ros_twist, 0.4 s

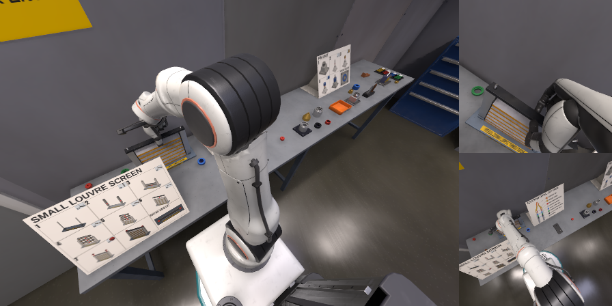R 639 99 192, 0 0 -100, 100 -1 0, 8, tips 25 45 155, 25 86 155, 9 64 89, -14 61 79, -31 60 72. Base. Head -34 52. Camera 4 115 778, 51 -34 -79, -56 -83 0

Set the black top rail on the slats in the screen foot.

twist: {linear: {x: 0.000, y: 0.000, z: 0.000}, angular: {x: 0.00, y: 0.00, z: 0.00}}
gripper: {position: 0.014}
thumb: {thumb_x: 0.001, thumb_y: -0.019, thumb_z: 0.003}
index: {index_x: -0.001, index_y: 0.019, index_z: 0.003}
middle: {middle_x: 0.000, middle_y: 0.000, middle_z: 0.000}
ring: {ring_x: 0.000, ring_y: 0.000, ring_z: 0.000}
little: {little_x: 0.000, little_y: 0.000, little_z: 0.000}
cmd_vel: {linear: {x: 0.000, y: 0.000}, angular: {z: 0.000}}
head: {pan: 0.00, tilt: 0.00}
